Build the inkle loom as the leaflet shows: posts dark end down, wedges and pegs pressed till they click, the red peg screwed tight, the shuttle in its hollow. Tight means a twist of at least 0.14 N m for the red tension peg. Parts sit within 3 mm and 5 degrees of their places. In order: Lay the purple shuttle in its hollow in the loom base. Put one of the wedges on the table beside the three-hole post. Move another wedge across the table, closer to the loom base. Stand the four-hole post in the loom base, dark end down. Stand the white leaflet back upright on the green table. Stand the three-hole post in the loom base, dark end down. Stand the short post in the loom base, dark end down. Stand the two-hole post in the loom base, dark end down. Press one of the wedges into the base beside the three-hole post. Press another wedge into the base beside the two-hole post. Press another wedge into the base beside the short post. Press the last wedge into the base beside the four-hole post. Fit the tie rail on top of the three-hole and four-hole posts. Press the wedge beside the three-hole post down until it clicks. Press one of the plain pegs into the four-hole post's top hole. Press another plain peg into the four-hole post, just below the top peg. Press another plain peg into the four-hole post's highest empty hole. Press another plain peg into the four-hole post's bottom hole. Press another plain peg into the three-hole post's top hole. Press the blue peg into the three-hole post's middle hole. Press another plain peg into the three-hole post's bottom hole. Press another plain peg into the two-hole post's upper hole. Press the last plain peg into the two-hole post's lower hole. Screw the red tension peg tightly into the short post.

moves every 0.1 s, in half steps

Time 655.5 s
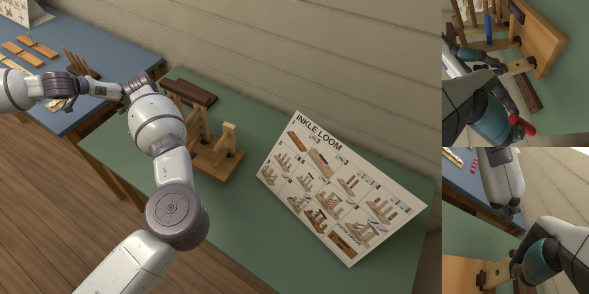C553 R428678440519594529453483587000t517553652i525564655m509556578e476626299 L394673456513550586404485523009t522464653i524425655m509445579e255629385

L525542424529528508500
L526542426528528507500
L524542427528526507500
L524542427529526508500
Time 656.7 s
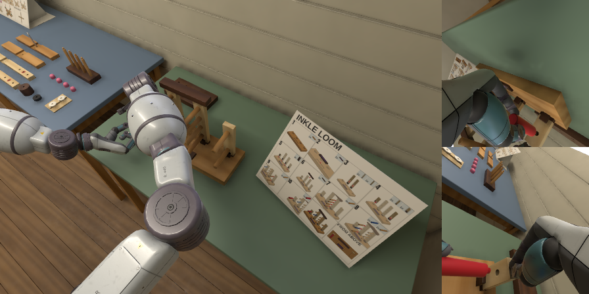C553 R428678440519594529453483587000t517553652i525564655m509556578e475626299 L409690413554503584427451548009t522464653i524425655m509445579e256634386

L519510523t502487497m500499499
hold
hold
hold
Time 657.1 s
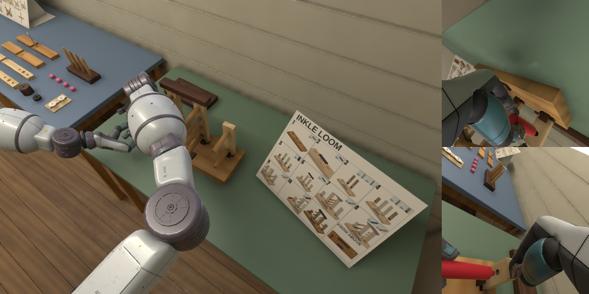C553 R428678440519594529453483587000t517553652i525564655m509556578e475626299 L411690415555503584429449549009t522463653i524424655m509444578e258636387

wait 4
L502504506500500500500
hold
hold
hold
L505506507500498500500
L508510510501496497500
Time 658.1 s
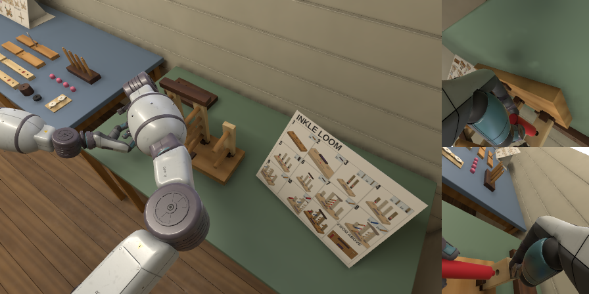C553 R428678440519594529453483587000t517553652i525564655m509556578e475626299 L411690415555502584428449548009t522463653i524424655m509444578e258636387

L509512512501494497500
L509512512504494499500
L507510512
L506508511
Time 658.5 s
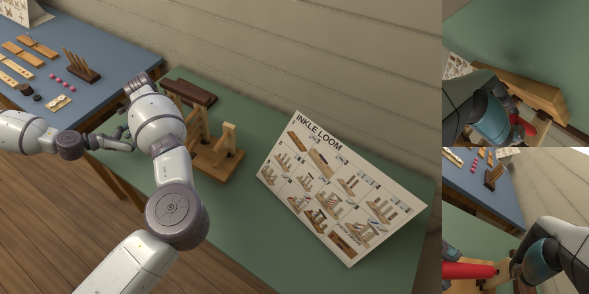C553 R428678440519594529453483587000t517553652i525564655m509556578e475626299 L413691416552500586426449544009t522463653i524424655m509444578e260639389

L506506511
L505506509
L506506511
L504506511
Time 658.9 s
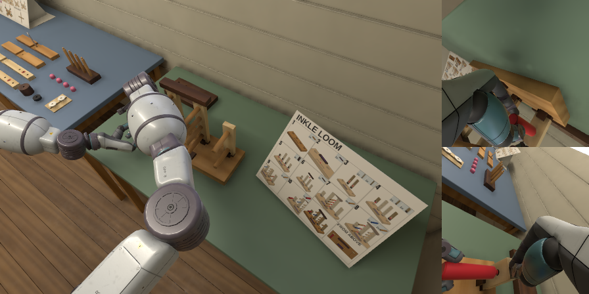C553 R428678440519594529453483587000t517553652i525564655m509556578e475626299 L413691417552500586426449544009t522463653i524424655m509444578e260640389

L504506511
L504506511
L506506511
L506506511
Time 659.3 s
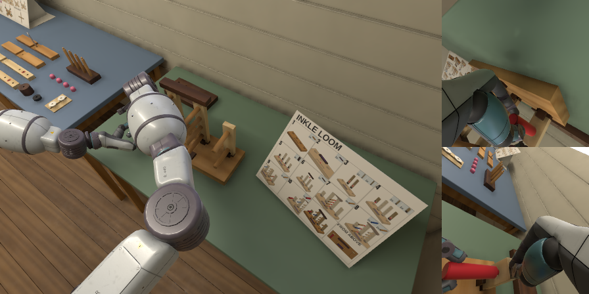C553 R428678440519594529453483587000t517553652i525564655m509556578e475626299 L414691418552499586426449544009t522463653i524424655m509444578e261640389

L506506511
L504506511
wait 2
L505506509t501495499i501504499m500500501
Lt500504500i500496500m500500503
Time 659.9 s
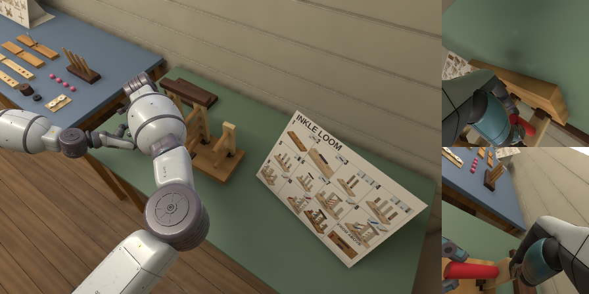C553 R428678440519594529453483587000t517553652i525564655m509556578e475626299 L414691419552500586426449544009t522464653i524425654m509444579e261641389

Lt500505500i500495500m500500504
hold
Lm500500503
hold
Lt500499500i500501500m500500502
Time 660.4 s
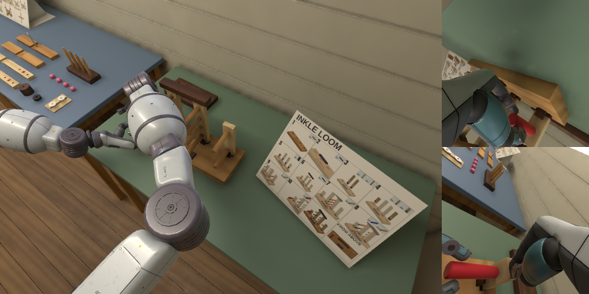C553 R428678440519594529453483587000t517553652i525564655m509556578e476626299 L415691419552499586426449544016t522469653i524420654m509444584e261641389

Lt500495499i500505499m500500502
Lt501490499i501510499
Lt501487498i501513498
Lt499488498i502511498m500500501
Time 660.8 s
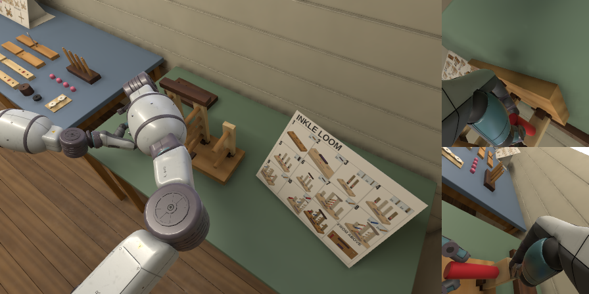C553 R428678440519594529453483587000t517553652i525564655m509556578e476626299 L414691419552500586426449544010t522465653i524425655m509444585e261641389

Lt498489498
Lt497489498i504510497
Lt496488498i504511497
Lt495487498i505512497
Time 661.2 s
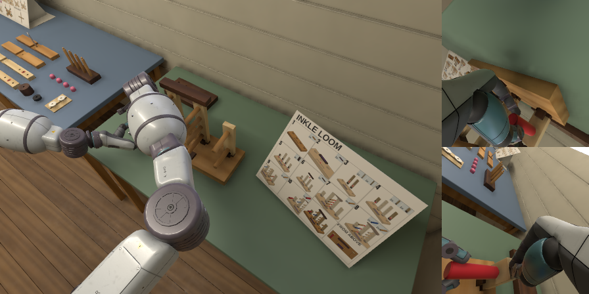C553 R428678440519594529453483587000t517553652i525564655m509556578e476626299 L414691419552500586426449544009t518464654i528426655m509444586e261641389

Lt496486498i505512497m500500501
Lt496485498i504513497
Lt498484498i503513497
Lt499484498
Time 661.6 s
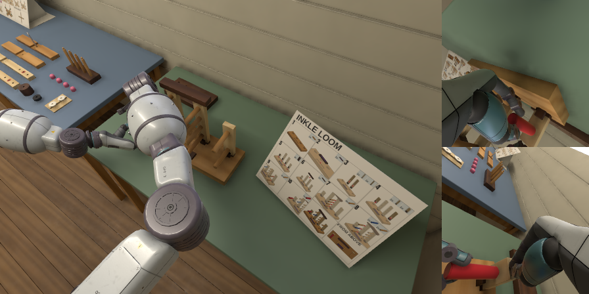C553 R428678440519594529453483587000t517552652i525563655m509556578e476626299 L414691419552499586426449544003t510461654i536431655m509444587e261641389

Lt496495499i503501500
Lt495498499i504498500
Lt496500499i505496500
Lt500503500i501495500
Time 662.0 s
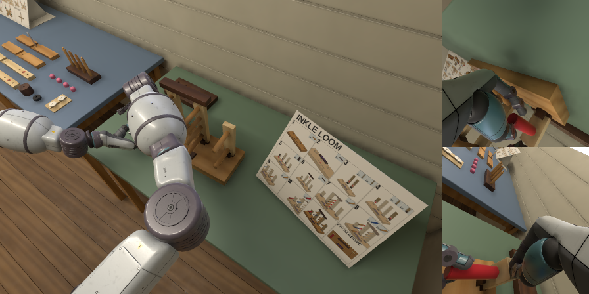C553 R428678440519594529453483587000t517553652i525564655m509556578e476626299 L414691419552499586426449544001t505459653i540430655m509444587e261641389

Lt507507500i493492500
Lt514508500i486491500
Lt516507500i486493500
Lt511501499i490499499
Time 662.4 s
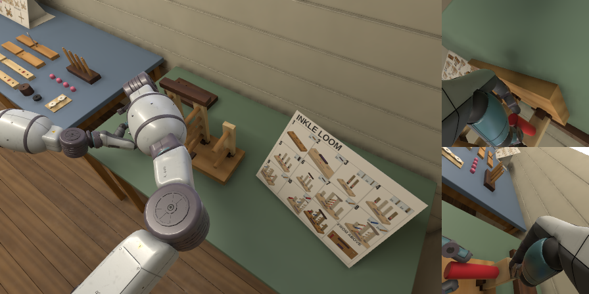C553 R428678440519594529453483587000t517553652i525564655m509556578e476626299 L415691419552500586426449544015t519467653i527420655m509444587e261641389

Lt506494499i496507499
Lt502488498i499512498
Lt499488498i501512498
Li502511497
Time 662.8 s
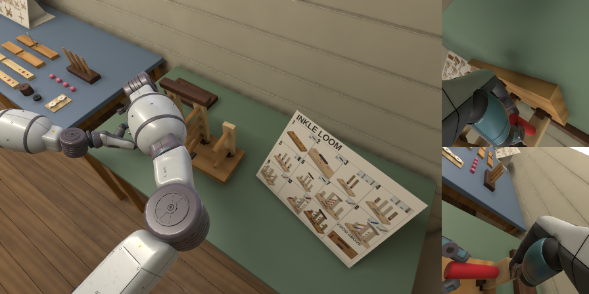C553 R428678440519594529453483587000t517553652i525564655m509556578e476626299 L414691419552500586426449544010t521465653i524425655m509444587e261641389

Lt498489498i503510497
Lt497488498i504511497
Lt496487498i505511497
Lt496486498i505512497
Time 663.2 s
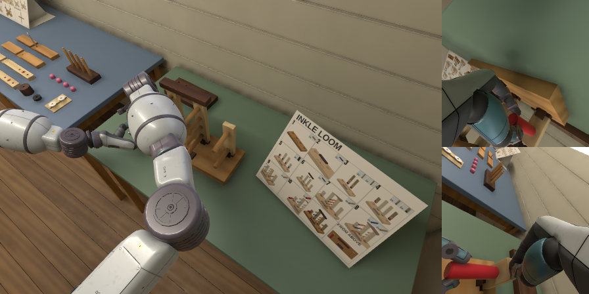C553 R428678440519594529453483587000t517553652i525564655m509556578e475626299 L414691419552499586426449544008t516464654i529426655m509444587e261641389

Lt497485498i505513497
Lt498484498i503513497
Li502512497
Lt496495500i503502500
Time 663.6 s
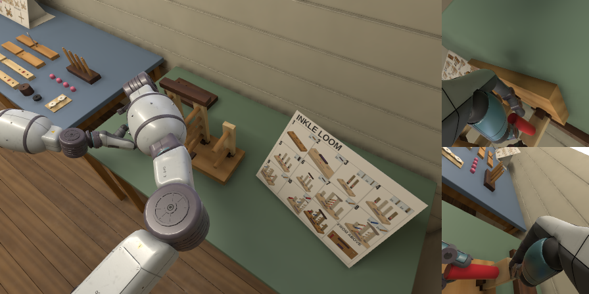C553 R428678440519594529453483587000t517552652i525563655m509556578e476626299 L414691419552499586426449544002t509460654i536431655m509444587e261641389

Lt496498500i504500500
Lt495500500i505497500
Lt498501499i502496500
Lt504505499i496493500
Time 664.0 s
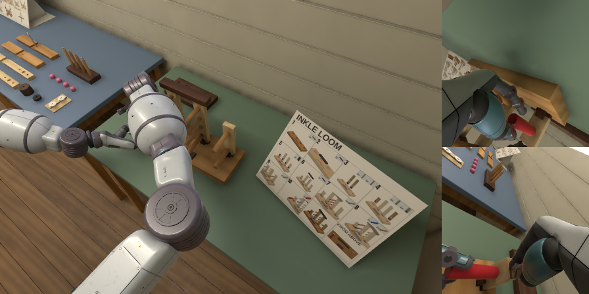C553 R428678440519594529453483587000t517553652i525564655m509556578e476626299 L415691419552499586426449544003t504460653i541429655m509444587e261641389

Lt512508499i489491500
Lt516508500i485492500
Lt513504500i488497500
Lt508497499i494504499
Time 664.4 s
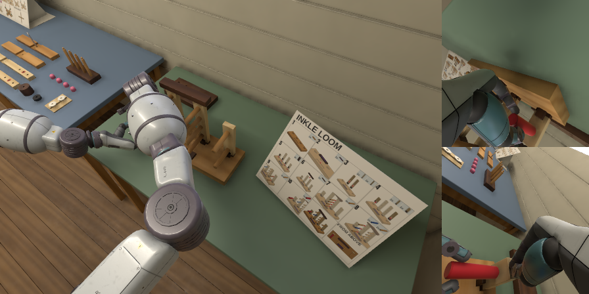C553 R428678440519594529453483587000t517553652i525564655m509556578e476626299 L415691419552500586426449544015t519467653i526420655m509444587e261641389

Lt504490498i499510498
Lt503487498i501512498
Lt499488498i501511497
Li502510497
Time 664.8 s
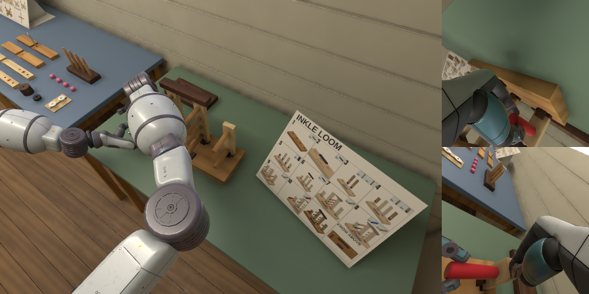C553 R428678440519594529453483587000t517553652i525564655m509556578e476626299 L414691419552500586426449544010t521465653i524425654m509444587e261641389

Lt497488498i503510497
Lt497487498i505511497
Lt496486498i506512497
Lt496485498i505513497
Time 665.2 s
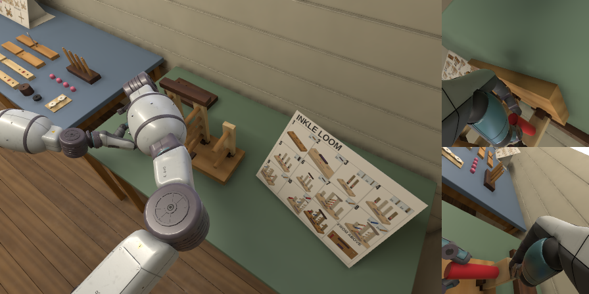C553 R428678440519594529453483587000t517553652i525564655m509556578e476626299 L414691419552499586426449544007t515463654i531427655m509444587e261641389

Lt497485498i504513497
Lt499485498i502512497
Lt501485498i500512497
Lt496496499i503501500
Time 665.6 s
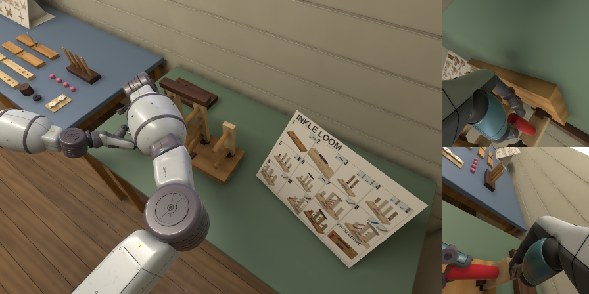C553 R428678440519594529453483587000t517552652i525563655m509556578e476626299 L414691419552499586426449544000t508459654i537432654m509444587e261641389

Lt495499499i505498500
Lt496500500i504496500
Lt501504500i499493500
L503506507t509507500i492491500
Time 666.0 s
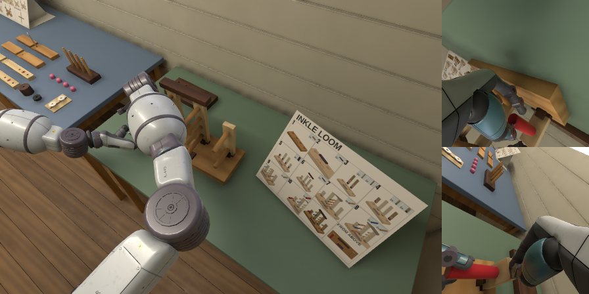C553 R428678440519594529453483587000t517553652i525564655m509556578e476626299 L415691419552500586426449544003t504460653i541429654m509444587e261641389

Lt515508500i486492500
Lt515507500i486494500
Lt510500499i491501499
Lt505493499i497508499
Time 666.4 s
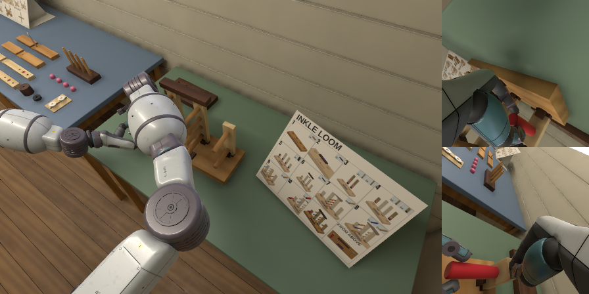C553 R428678440519594529453483587000t517553652i525564655m509556578e476626299 L415691420552500586426449544013t521467653i525422654m509444587e261641389

Lt502488498i500512498
Lt499488498i501512498
hold
Lt498489498i503511497
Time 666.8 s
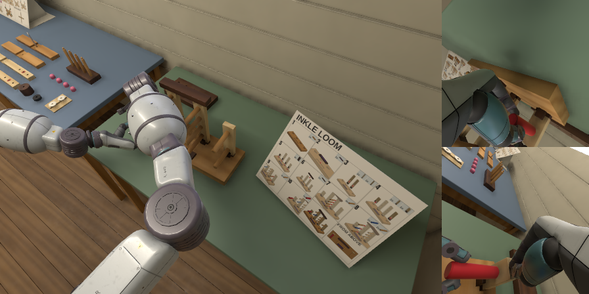C553 R428678440519594529453483587000t517553652i525564655m509556578e476626299 L415691419552500586426449544010t521465653i524425655m509444587e261641389

Lt497488498i505511497
Lt496487498i506511497
Lt496486498i506512497
Lt496485498i504513497
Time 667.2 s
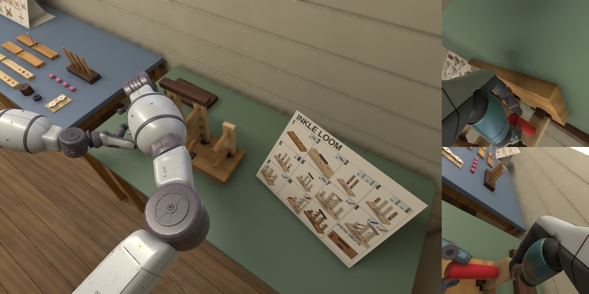C553 R428678440519594529453483587000t517553652i525564655m509556578e476626299 L414691420552500586426449544006t514462654i533428655m509444587e261641389

Lt498485498i503513497
Lt499485498
Lt496495499i503502499
Lt495498499i504499500
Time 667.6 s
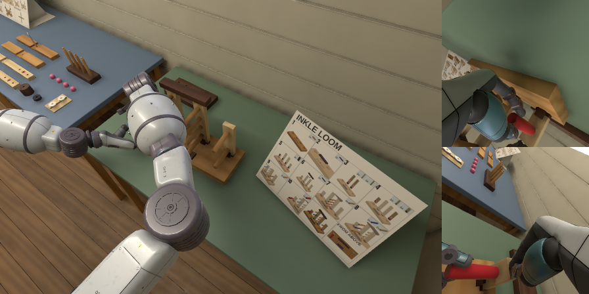C553 R428678440519594529453483587000t517553652i525564655m509556578e476626299 L414691420552499586426449544001t507459654i538432654m509444587e261641389

Lt495499499i505497500
Lt499502499i501495500
Lt506506500i495492500
Lt513509500i488491500
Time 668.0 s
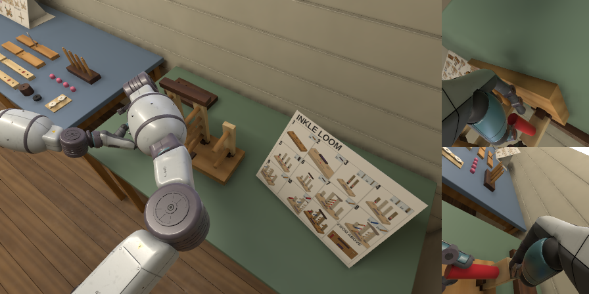C553 R428678440519594529453483587000t517553652i525564655m509556578e476626299 L415691420552499586426449544005t506461653i539427654m509444587e261641389

Lt516508500i485493500
Lt512503500i489498500
Lt507495499i495505499
Lt503489498i499511498
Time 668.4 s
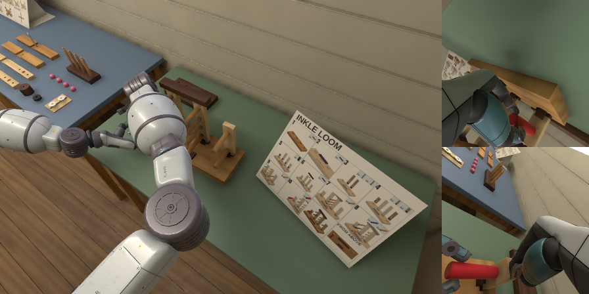C553 R428678440519594529453483587000t517553652i525564655m509556578e476626299 L415691420552499586426449544012t522465653i525423654m509444587e261641389

Lt502487498i501512498
Lt499489498i501511498
Lt498489498i503511497
Lt497488498i504511497
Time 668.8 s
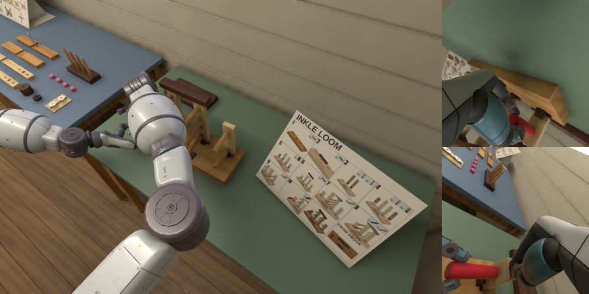C553 R428678440519594529453483587000t517553652i525564655m509556578e476626299 L415691419552500586426449544009t521464653i526425655m509444587e261641389

Lt496487498i505511497
Lt496486498i505512497
Lt496485498i504512497
Lt497485498i503513497
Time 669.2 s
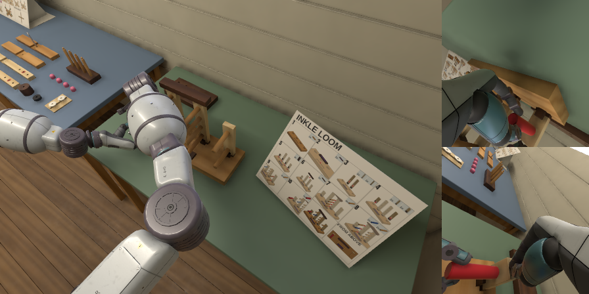C553 R428678440519594529453483587000t517553652i525564655m509556578e476626299 L414691420552499586426449544005t513462654i534428655m509444587e261641389

Lt498485498i501512497
Lt500485498i500512497
Lt496496499i504500500
Lt495499499i505497500
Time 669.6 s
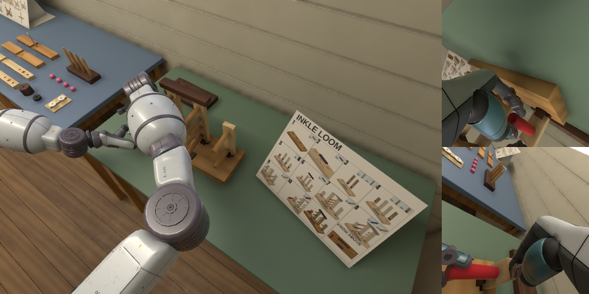C553 R428678440519594529453483587000t517552652i525563655m509556578e476626299 L414691420552499586426449544000t507459654i538432655m509444587e261641389

Lt497501499i504495500
Lt502505500i498493500
Lt510508500i490492500
Lt515508500i485492500
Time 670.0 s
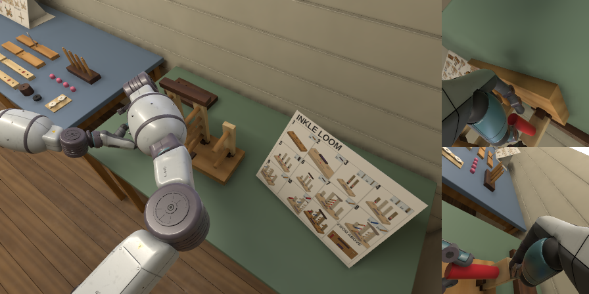C553 R428678440519594529453483587000t517553652i525564655m509556578e476626299 L415691420552499586426449544010t511464653i535424655m509444587e261641389

Lt514505500i487496500
Lt509498499i493502499
Lt505492498i498509498
Lt502488498i500512498
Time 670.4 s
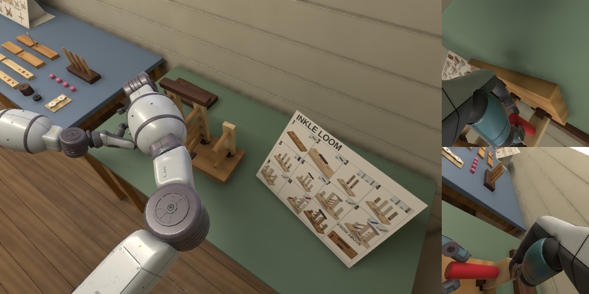C553 R428678440519594529453483587000t517553652i525564655m509556578e476626299 L415691420552499586426449544011t522465653i525424654m509444587e261641389

Lt499489498i501511498
Li502511497
Lt498488498i504511497
L503506507t497488498i505511497
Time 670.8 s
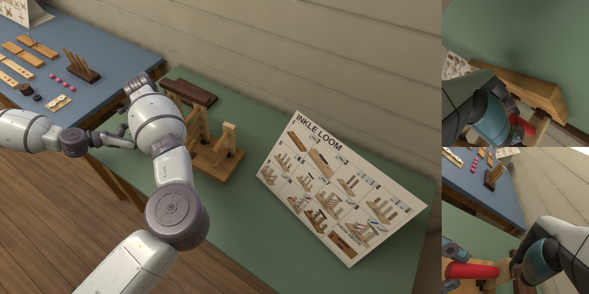C553 R428678440519594529453483587000t517553652i525564655m509556578e476626299 L415691419552500586426449544009t520464653i526425655m509444587e261641389

Lt496487498i505511497
Lt496486498i505512497
Lt497485498i504513497
Lt498484498i502513497
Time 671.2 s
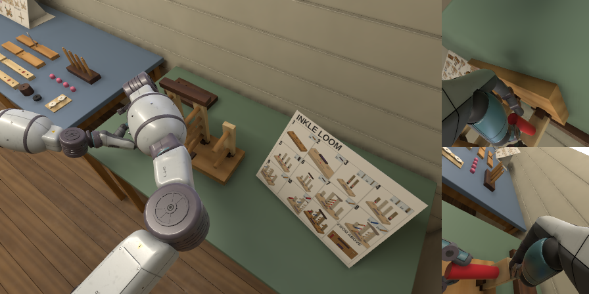C553 R428678440519594529453483587000t517553652i525564655m509556578e476626299 L414691420552499586426449544005t512462653i534429655m509444587e261641389

Li500512497
Lt497496500i503501500
Lt496499500i505498500
Lt496500500i505497500
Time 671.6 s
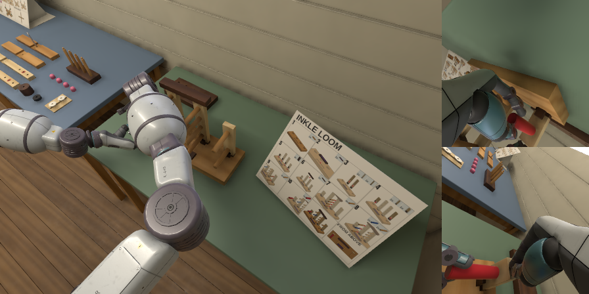C553 R428678440519594529453483587000t517553652i525564655m509556578e476626299 L414691420552499586426449544001t505459654i540431654m509444587e261641389

Lt500503500i500494500
Lt507507500i493492500
Lt515509500i487491500
Lt516507500i486493500
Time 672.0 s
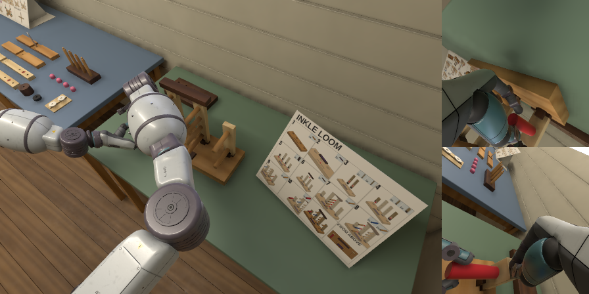C553 R428678440519594529453483587000t517553652i525564655m509556578e476626299 L415691420552499586426449544010t511464654i534423654m509444587e261641389

Lt511501499i490499499
Lt506494499i496506499
Lt502488498i499512498
Lt499488498i501512498
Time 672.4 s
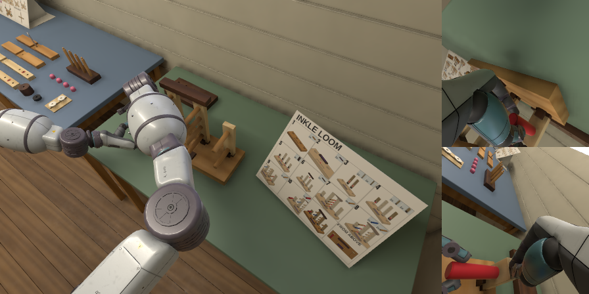C553 R428678440519594529453483587000t517553652i525564655m509556578e476626299 L415691420552500586426449544010t522465653i524424654m509444587e261641389

Li502511498
Lt498489497i503510497
Lt497488497i504511497
Lt496487498i505511497
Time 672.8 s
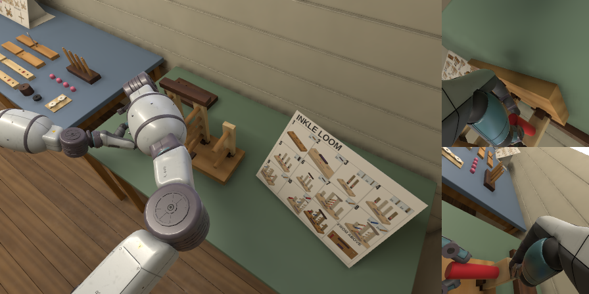C553 R428678440519594529453483587000t517553652i525564655m509556578e476626299 L415691420552500586426449544009t518464653i527426655m509444587e261641389

Lt496486498i505512497
Lt497485498i505512497
Lt498484498i503512497
Li501512497
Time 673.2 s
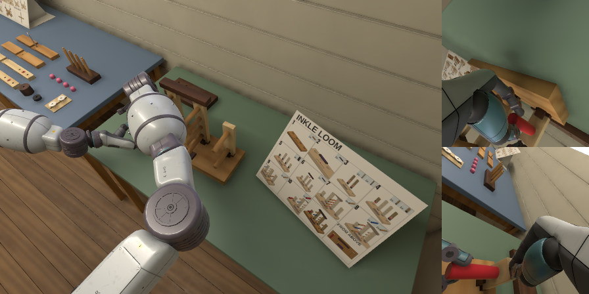C553 R428678440519594529453483587000t517553652i525563655m509556578e476626299 L414691420552499586426449544003t511460654i536430654m509444587e261641389

Lt496495499i503503500
Lt495497499i504500500
Lt494499500i505498500
Lt498501500i503496500
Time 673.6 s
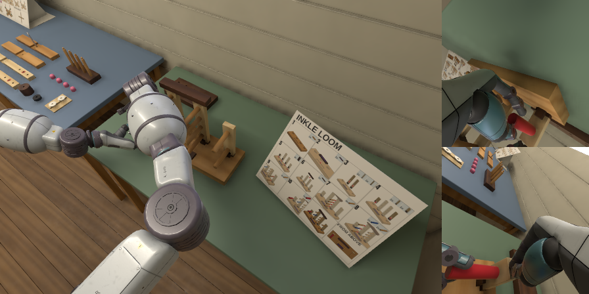C553 R428678440519594529453483587000t517553652i525564655m509556578e476626299 L415691420552499586426449544001t505459653i540431654m509444587e261641389

Lt504505500i496493500
Lt512508500i489491500
Lt516508500i485492500
Lt513504500i488497500
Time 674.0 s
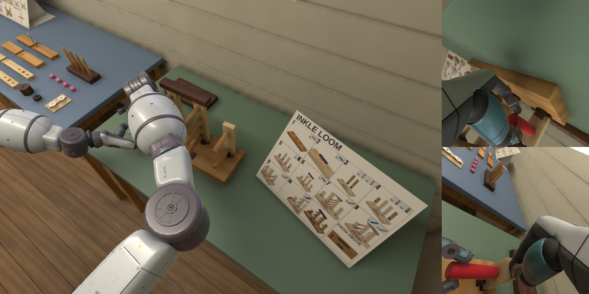C553 R428678440519594529453483587000t517553652i525564655m509556578e476626299 L415691420552499586426449544013t514466654i531422655m509444587e261641389

Lt508497499i494504499
Lt504490498i499510498
Lt502487498i500512498
Lt499489498i501511498
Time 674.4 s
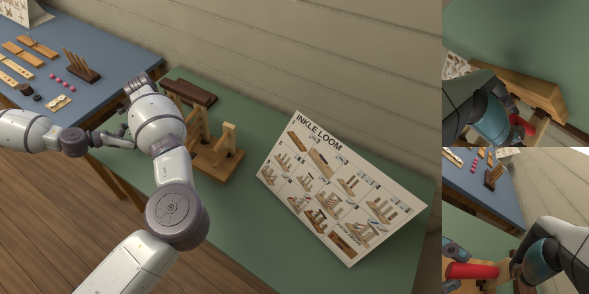C553 R428678440519594529453483587000t517553652i525564655m509556578e476626299 L415691420552500586426449544010t522464653i524425655m509444587e261641389

Li502510497
Lt497488497i504510497
Lt496487497i505511496
Lt496486498i506511497
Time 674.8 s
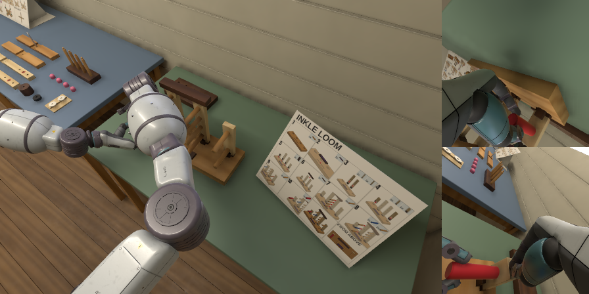C553 R428678440519594529453483587000t517553652i525564655m509556578e476626299 L415691420552500586426449544008t517464653i529426654m509444587e261641389

Lt496485498i505512497
Lt497485498i503512497
Lt499485498i502512497
Lt500485498i500512497
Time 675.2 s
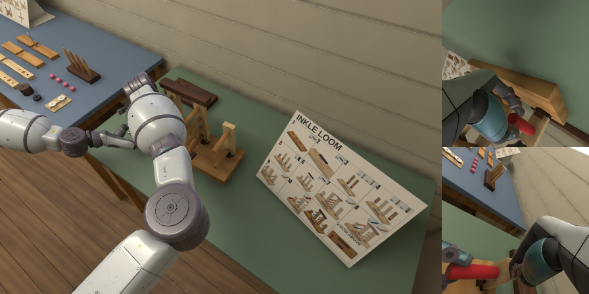C553 R428678440519594529453483587000t517552652i525563655m509556578e476626299 L414691420552499586426449544002t510460654i536431654m509444587e261641389

Lt496496499i504501500
Lt495499499i505498500
Lt496500499i504496500
Lt501504500i499494500
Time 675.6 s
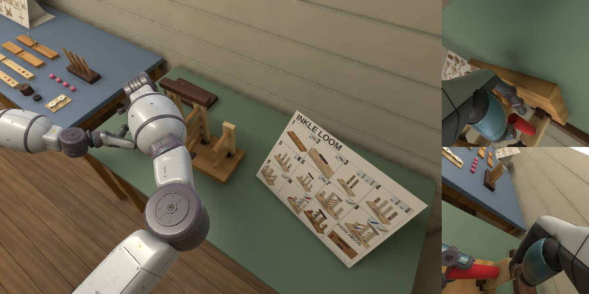C553 R428678440519594529453483587000t517553652i525564655m509556578e476626299 L415691420552499586426449544002t504459653i541430654m509444587e261641389

Lt509507500i492491500
Lt515509500i486491500
Lt515507500i486494500
Lt510500500i491501500
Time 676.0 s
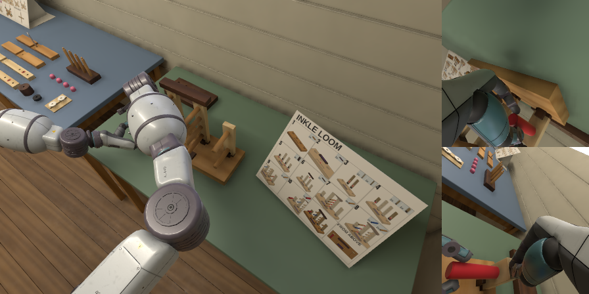C553 R428678440519594529453483587000t517553652i525564655m509556578e476626299 L415691420552500586426449544015t520468653i526420654m509444587e261641389

Lt505492499i497508499
L503506507t502487498i500512498
Lt499488498i501512498
hold
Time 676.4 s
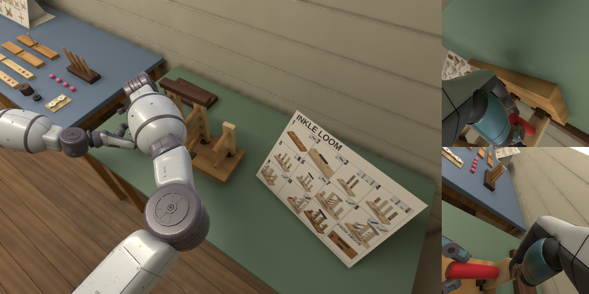C553 R428678440519594529453483587000t517553652i525564655m509556578e476626299 L415691420552500586426449544010t521464653i524425655m509444587e261641389

Lt498489498i503510497
Lt497488498i505511497
Lt496487498i506511497
Lt495486498i505512497
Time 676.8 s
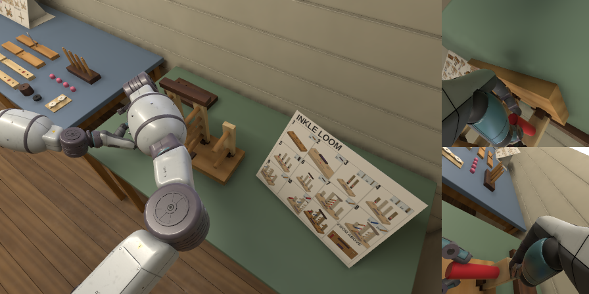C553 R428678440519594529453483587000t517553652i525564655m509556578e476626299 L414691420552500586426449544008t517463654i530427655m509444587e261641389

Lt496485498i504512497
Lt497484498i502512497
Li501512497
Lt496495499i503502500
